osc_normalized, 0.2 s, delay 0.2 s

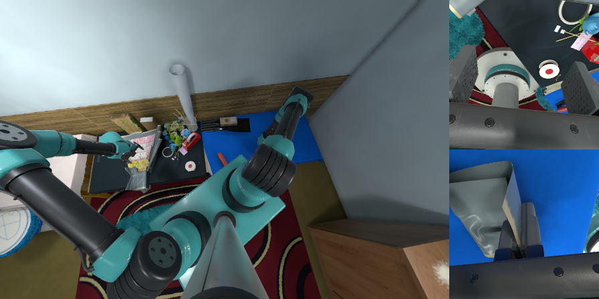R 117 -513 18, 0 0 -100, -87 49 0, 2. L 593 215 299, 1 0 -100, 35 -94 0, 94. Camera 14 -34 1165, 29 -22 -93, -61 -79 0

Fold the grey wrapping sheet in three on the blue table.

[0.000, 0.000, 0.000, 0.000, 0.000, 0.000, 0.73, 0.000, 0.000, 0.000, 0.000, 0.000, 0.000, -1.00]
